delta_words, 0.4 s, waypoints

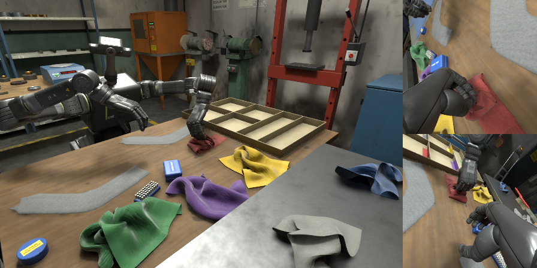R -252 338 801, 14 99 1, 99 -14 10, 45, tips 15 16 124, 21 77 126, 4 77 126, -13 78 122, -28 80 109. L -8 426 899, 31 95 -5, 74 -21 64, 0, tips 18 -47 121, 21 -59 126, 4 -54 124, -13 -55 122, -28 -56 109. Base. Camera 1272, -1 42 91, 100 2 0

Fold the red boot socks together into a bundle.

R right 0 open 1t500500501i500500500m500500500r500500500l500499500 L left 2 up 8 near 1 tipleft 1 open 18t496519504i500494499m500490501r500490500l500490500 B500500500
